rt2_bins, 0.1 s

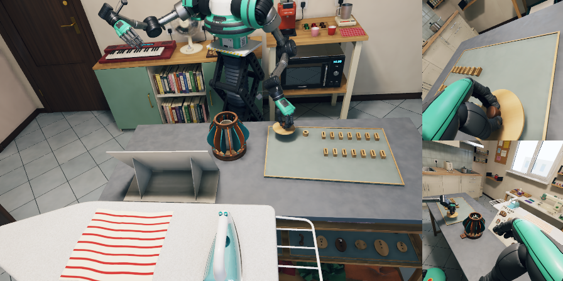R 468 -207 1267, -34 34 -88, 42 89 18, 96, tips 15 -12 123, 21 106 124, 4 106 125, -13 107 122, -28 104 102. L 244 494 860, 1 0 -100, -24 -97 0, 11, tips 16 -32 124, 23 -57 125, 6 -59 125, -10 -42 56, -22 -41 51. Base. Camera 1289 1050 1764, -53 -56 -63, -64 76 -13

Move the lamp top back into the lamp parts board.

0 128 128 128 128 128 128 0 128 128 128 128 128 128 128 128 128 128 128 128 128 128 128 128 128 127 128 128 128 255 128 128 128 128 128 128 128 128 128 128 128 128 128 127 127 128 128 128
